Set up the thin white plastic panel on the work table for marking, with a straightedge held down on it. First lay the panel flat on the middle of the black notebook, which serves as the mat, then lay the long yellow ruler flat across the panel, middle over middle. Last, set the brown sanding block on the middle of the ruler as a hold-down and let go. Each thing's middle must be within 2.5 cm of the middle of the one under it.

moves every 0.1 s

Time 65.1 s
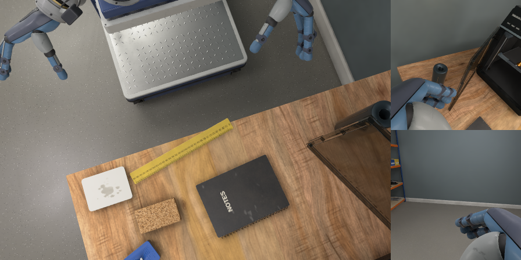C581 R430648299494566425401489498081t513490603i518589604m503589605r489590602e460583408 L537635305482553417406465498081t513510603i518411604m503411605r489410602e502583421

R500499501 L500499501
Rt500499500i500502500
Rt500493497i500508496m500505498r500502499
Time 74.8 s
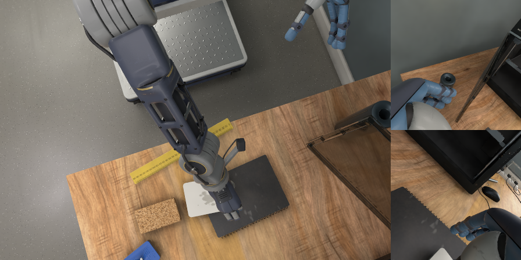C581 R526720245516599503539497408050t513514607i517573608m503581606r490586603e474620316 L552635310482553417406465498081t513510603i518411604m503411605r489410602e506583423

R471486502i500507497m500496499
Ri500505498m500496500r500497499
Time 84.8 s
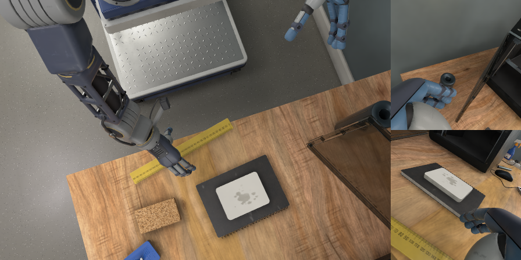C581 R492728275534592520549501413081t513481598i517598599m503599600r490599597e447613319 L551635310482553417406465498081t513510603i518411604m503411605r489410602e506583423

Rt500505503i497494504m500455493r500469502
Rt500507504i496492504m501443472r501439480
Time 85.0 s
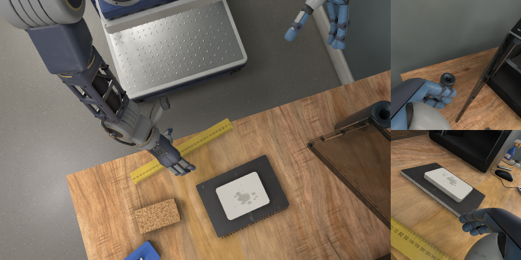C581 R492728275534592520549501413081t513481599i517597600m503592601r490595598e447613319 L551635310482553417406465498081t513510603i518411604m503411605r489410602e506583423

Rt501507504i496493503m502455464r502444464
Rt500505503m502479472r502467458
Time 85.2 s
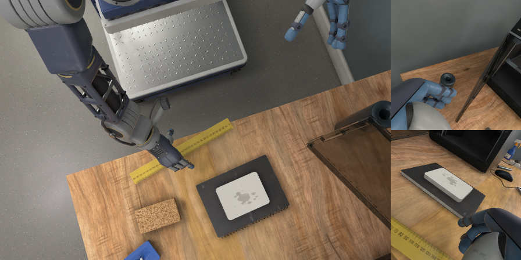C581 R492728275534592520549501413068t513486602i514591603m504543578r490542583e447613319 L551635310482553417406465498081t513510603i518411604m503411605r489410602e506583423

Ri499498501
Rm500498494
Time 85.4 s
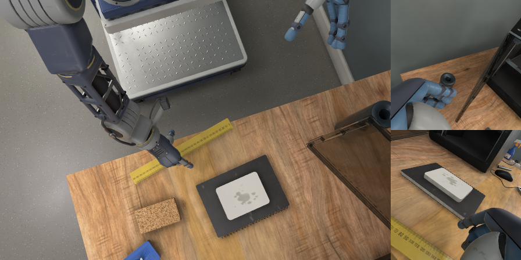C581 R492728275534592520549501413062t513489603i513590603m505537567r492534559e447613319 L551635310482553417406465498081t513510603i518411604m503411605r489410602e506583423

Rm500499496
Rt500505501i500496501r500500499
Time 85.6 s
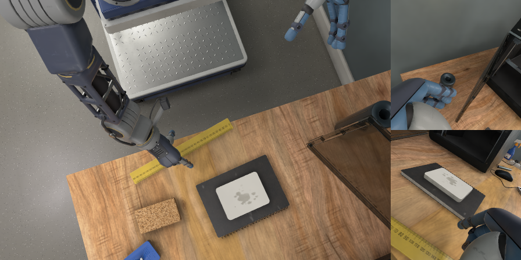C581 R492728275534592520549501413061t513489603i513589604m505537564r492534556e447613319 L551635310482553417406465498081t513510603i518411604m503411605r489410602e506583423

R500501501t500510500i500490499
R501504501t500513495i500489497
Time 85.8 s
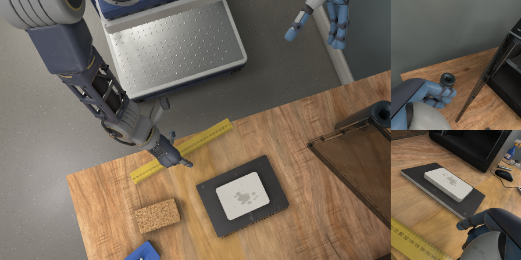C581 R492729275534592520549501413055t512493604i513584605m505536563r492534556e447613319 L551635310482553417406465498081t513510603i518411604m503411605r489410602e506583423

R502508502t500510494i500486487
R502511503500501500500i500490488
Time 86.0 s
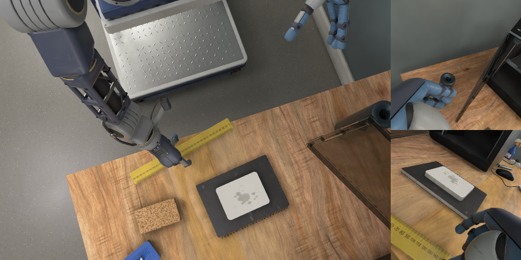C581 R493730275534592520549501413038t514505603i513575601m505536563r492534556e447615317 L551635310482553417406465498081t513510603i518411604m503411605r489410602e506583423

R502515503t499499493i500497494
R502519502t503495492i500499497
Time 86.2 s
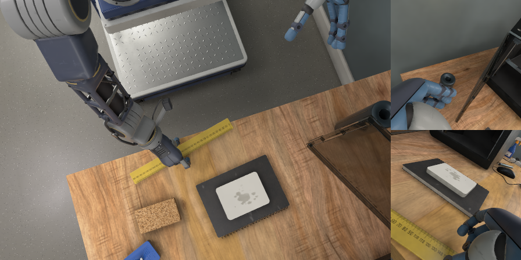C581 R493734276534592520548501413032t511509605i513570593m505537563r492534556e448617315 L551635310482553417406465498081t513510603i518411604m503411605r489410602e506583423

R501516501
R500511501t499497491
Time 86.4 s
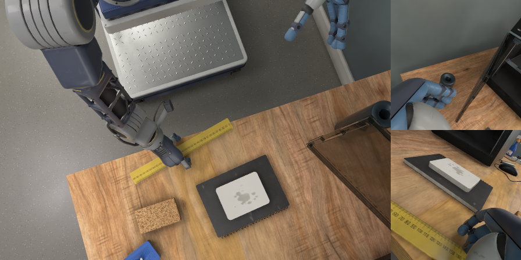C581 R494738276534592520548501412034t515507598i513570592m505536563r492534556e449620313 L551635310482553417406465498081t513510603i518411604m503411605r489410602e506583423

R499507501t498502493
Rt497503500i500498499r500500499
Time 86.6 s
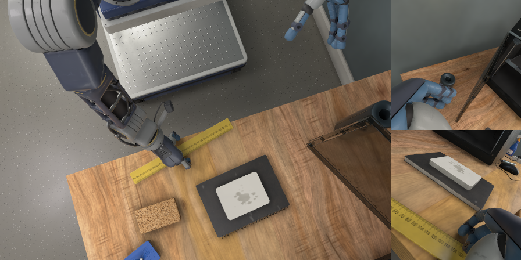C581 R493739276534592520548501413035t517506593i513569592m505536563r492534556e449621313 L551635310482553417406465498081t513510603i518411604m503411605r489410602e506583423

Rt497508500i501494498m500500498r500500498
Rt497502499i500501500m500500499r500500499
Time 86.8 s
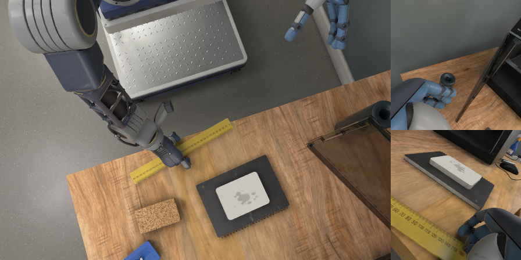C581 R493739276534592520548501412033t516507593i513567591m505536562r492534555e449621312 L551635310482553417406465498081t513510603i518411604m503411605r489410602e506583423

Rt496505498i500497501m500501500r500500501
Rt497505498i500496501m500500501r500500501
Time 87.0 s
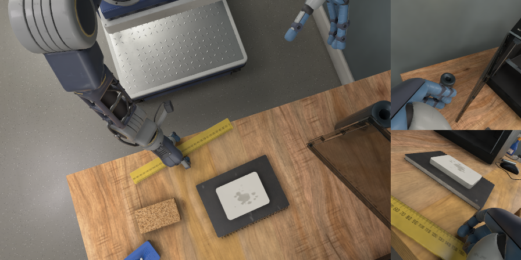C581 R493739276534592520548501412031t516508591i513567591m505537562r492534555e450621312 L551635310482553417406465498081t513510603i518411604m503411605r489410602e506583423

R500499501t498505499
Rt499506499i500495500
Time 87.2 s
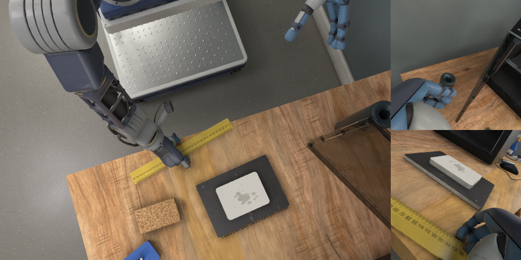C581 R493739276534592520548501412026t514512591i513563591m505537562r492534555e450621312 L551635310482553417406465498081t513510603i518411604m503411605r489410602e506583423

Rt500505500i501495500
Ri501495500
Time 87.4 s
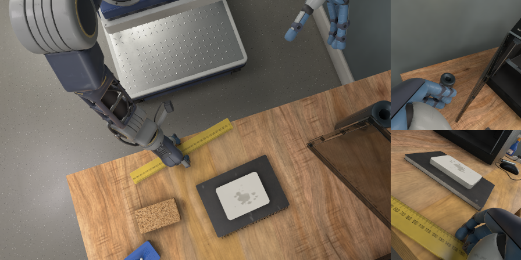C581 R493739276534592520548501412021t513515590i514561591m505537562r492534555e450621312 L551635310482553417406465498081t513510603i518411604m503411605r489410602e506583423

Rt500502500i500495500
Rt500502500i500495500
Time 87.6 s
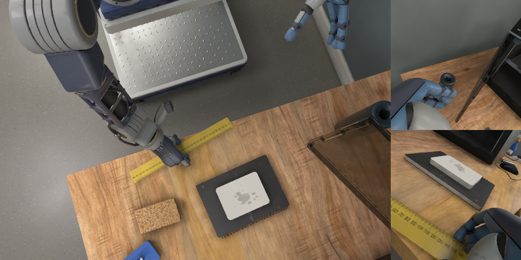C581 R493739276534592520548501412019t514516591i514558592m505537562r492534555e450621312 L551635310482553417406465498081t513510603i518411604m503411605r489410602e506583423

Rt500500499i500499500
R500500501t500502499i501497499m500500498r500500498
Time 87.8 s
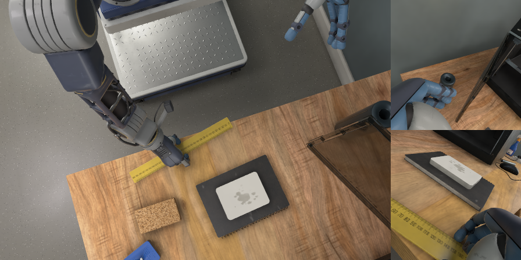C581 R493739276534592520548501412019t514516591i514558592m505536562r492534555e450621312 L551635310482553417406465498081t513510603i518411604m503411605r489410602e506583423

Rt500502499m500500497
Rt500504499i501495498r500500497
Rt500505499m500500497
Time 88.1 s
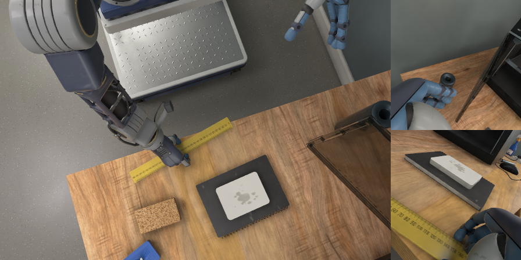C581 R493739276534592520548501412019t514516591i515558592m505537560r492534553e450621312 L551635310482553417406465498081t513510603i518411604m503411605r489410602e506583423

Rm500500497r500500498
R500500500r500500498
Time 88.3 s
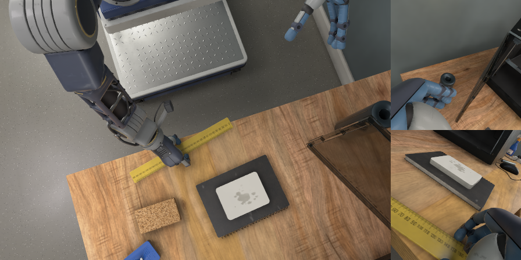C581 R493739276534592520548501413018t514517591i515559592m505537558r492534552e450621312 L551635310482553417406465498081t513510603i518411604m503411605r489410602e506583423

Rt500503499m500500497r500500498
R500497501
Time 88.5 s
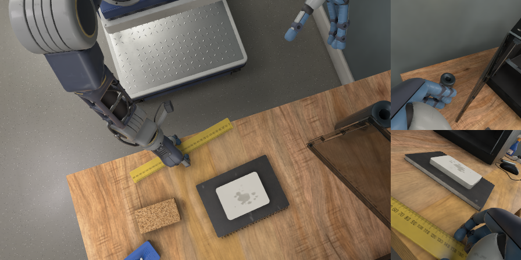C581 R493739276534592520548501413018t514517591i515559592m505537556r492534551e450621312 L551635310482553417406465498081t513510603i518411604m503411605r489410602e506583423

R500493501m500500498r500501498
R500487501t499502499i500495499m500501499
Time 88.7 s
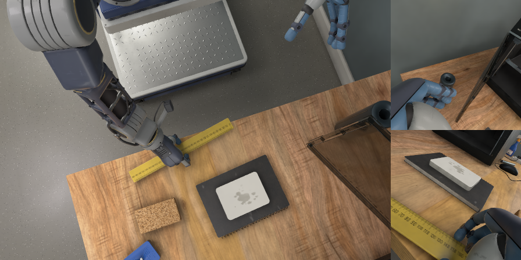C581 R493738276534592520548501412018t514517591i515559592m505537555r492534550e449620313 L551635310482553417406465498081t513510603i518411604m503411605r489410602e506583423

R500483501
R501479500m500500501r500500501
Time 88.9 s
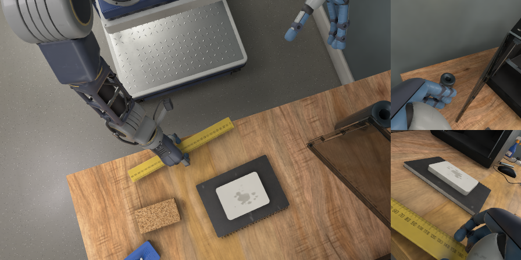C581 R494733276534592520548501412019t514517591i514559592m505537555r492535549e449617315 L551635310482553417406465498081t513510603i518411604m503411605r489410602e506583423

R502476498
R506473496500501500500m500500502
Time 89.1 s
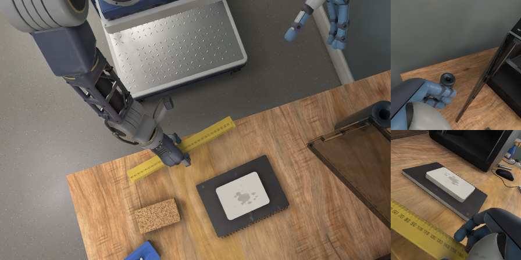C581 R494728275534592519548501412018t514517591i514559592m505537556r492535550e448614318 L551635310482553417406465498081t513510603i518411604m503411605r489410602e506583423

R510472493
R517474488500502500500
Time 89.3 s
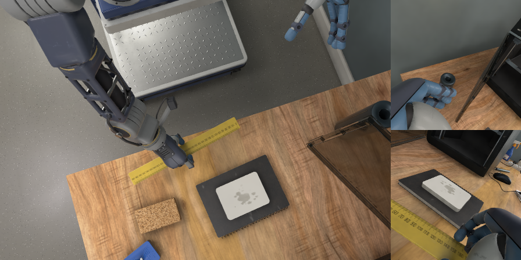C581 R497722273534592519547501412018t514517591i514559592m505537557r492535550e447610321 L551635310482553417406465498081t513510603i518411604m503411605r489410602e506583423

R524477482
R531484478500502500500
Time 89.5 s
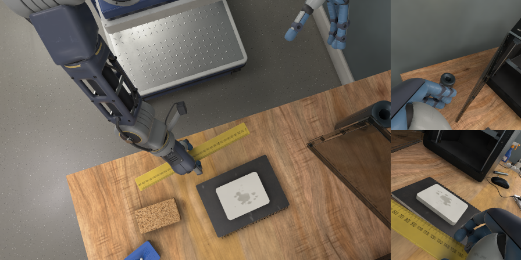C581 R503718268534592519546501411019t514517591i514559592m505537557r492535550e448609322 L551635310482553417406465498081t513510603i518411604m503411605r489410602e506583423

R535492474500503500500
R539496472e518516485
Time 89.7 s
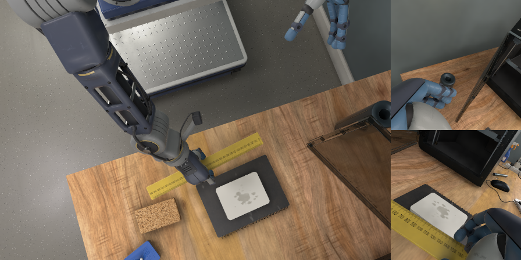C581 R511717262534592518544501410019t514517591i514559592m505537557r492535550e451611320 L551635310482553417406465498081t513510603i518411604m503411605r489410602e506583423

R540499470500502499500
R540503470500503499500
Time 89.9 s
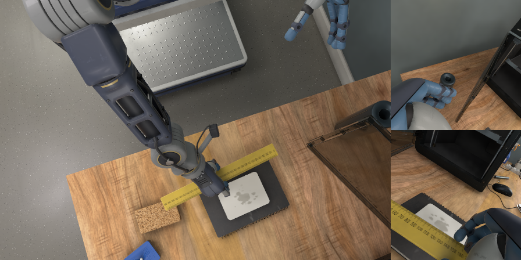C581 R520717255535592518543501410019t514517591i514559592m505537557r492535550e457615316 L551635310482553417406465498081t513510603i518411604m503411605r489410602e506583423

R538507472500503500500
R531514477499503500500
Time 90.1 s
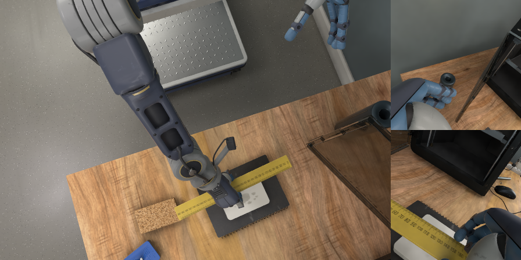C581 R529719249535592517541501409019t514517591i514559592m505537557r492535550e467620314 L551635310482553417406465498081t513510603i518411604m503411605r489410602e506583423

R523521483499503500500t499503498i501494498m500500499
R513524490r500500499
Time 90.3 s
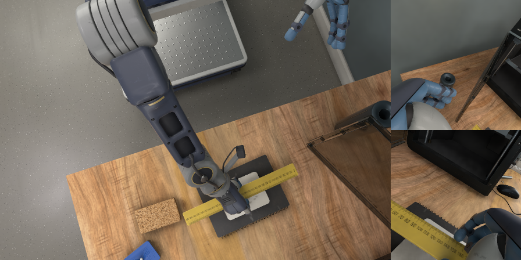C581 R533725246535592516539501408018t514517591i514559592m505537556r492535550e472625312 L551635310482553417406465498081t513510603i518411604m503411605r489410602e506583423

R507522496t499502498i501495498
R501518498
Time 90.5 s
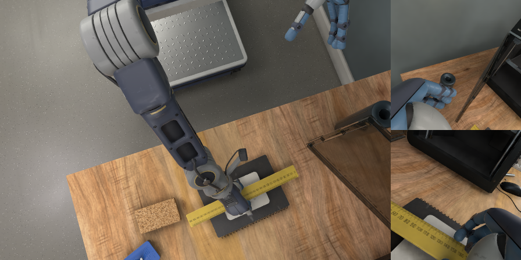C581 R534730245535592516539501408018t513517591i514559592m505537556r492535550e472630309 L552635310482553417406465498081t513510603i518411604m503411605r489410602e506583423

R500513500t500501499e490514491
R500506500m500500501r500500501e493509494
